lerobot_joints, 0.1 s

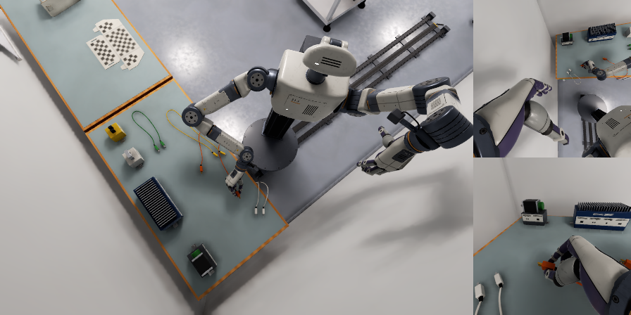R joints 52 51 -92 119 -7 -78 147, 534 -185 60, 54 35 -77, 68 -72 14, 3, tips 15 33 124, 16 57 125, 6 44 65, -10 42 58, -22 41 53. L joints 164 19 -128 53 154 -115 28, 386 154 721, -48 -8 -87, -87 16 46, 96, tips 15 12 123, 21 -106 124, 4 -106 125, -13 -107 122, -28 -104 102. Torso joints 770. Base. Camera 698 -218 1450, -24 -1 -97, -24 97 5
{"right_j1.pos": 51.8, "right_j2.pos": 50.9, "right_j3.pos": -92.0, "right_j4.pos": 119.3, "right_j5.pos": -7.3, "right_j6.pos": -77.7, "right_j7.pos": 146.9, "right_grip.pos": 3, "right_thumb_x.pos": 15.5, "right_thumb_y.pos": 32.7, "right_thumb_z.pos": 124.4, "right_index_x.pos": 15.9, "right_index_y.pos": 57.4, "right_index_z.pos": 125.4, "right_middle_x.pos": 6.3, "right_middle_y.pos": 44.1, "right_middle_z.pos": 65.1, "right_ring_x.pos": -10.2, "right_ring_y.pos": 41.6, "right_ring_z.pos": 58.2, "right_little_x.pos": -21.6, "right_little_y.pos": 40.7, "right_little_z.pos": 52.8, "left_j1.pos": 163.8, "left_j2.pos": 18.6, "left_j3.pos": -127.9, "left_j4.pos": 53.3, "left_j5.pos": 153.5, "left_j6.pos": -115.0, "left_j7.pos": 27.9, "left_grip.pos": 100, "left_thumb_x.pos": 15.1, "left_thumb_y.pos": 12.0, "left_thumb_z.pos": 123.1, "left_index_x.pos": 21.1, "left_index_y.pos": -105.7, "left_index_z.pos": 124.2, "left_middle_x.pos": 4.0, "left_middle_y.pos": -106.2, "left_middle_z.pos": 125.3, "left_ring_x.pos": -12.5, "left_ring_y.pos": -106.9, "left_ring_z.pos": 121.5, "left_little_x.pos": -28.1, "left_little_y.pos": -104.4, "left_little_z.pos": 102.2, "t1.pos": 770.3, "forward.pos": 0.0, "left.pos": 0.0, "turn_left.pos": 0.0}

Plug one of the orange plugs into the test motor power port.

{"right_j1.pos": 51.8, "right_j2.pos": 51.1, "right_j3.pos": -92.0, "right_j4.pos": 119.4, "right_j5.pos": -7.3, "right_j6.pos": -77.6, "right_j7.pos": 147.0, "right_grip.pos": 0, "right_thumb_x.pos": 16.6, "right_thumb_y.pos": 39.5, "right_thumb_z.pos": 122.8, "right_index_x.pos": 16.9, "right_index_y.pos": 51.3, "right_index_z.pos": 123.4, "right_middle_x.pos": 6.2, "right_middle_y.pos": 43.9, "right_middle_z.pos": 65.7, "right_ring_x.pos": -10.5, "right_ring_y.pos": 41.8, "right_ring_z.pos": 58.0, "right_little_x.pos": -21.1, "right_little_y.pos": 40.5, "right_little_z.pos": 53.5, "left_j1.pos": 163.8, "left_j2.pos": 18.4, "left_j3.pos": -127.9, "left_j4.pos": 53.3, "left_j5.pos": 153.5, "left_j6.pos": -115.0, "left_j7.pos": 27.9, "left_grip.pos": 100, "left_thumb_x.pos": 15.1, "left_thumb_y.pos": 12.0, "left_thumb_z.pos": 123.1, "left_index_x.pos": 21.1, "left_index_y.pos": -105.7, "left_index_z.pos": 124.2, "left_middle_x.pos": 4.0, "left_middle_y.pos": -106.2, "left_middle_z.pos": 125.3, "left_ring_x.pos": -12.5, "left_ring_y.pos": -106.9, "left_ring_z.pos": 121.5, "left_little_x.pos": -28.1, "left_little_y.pos": -104.4, "left_little_z.pos": 102.2, "t1.pos": 770.3, "forward.pos": 0.0, "left.pos": 0.0, "turn_left.pos": 5.8}
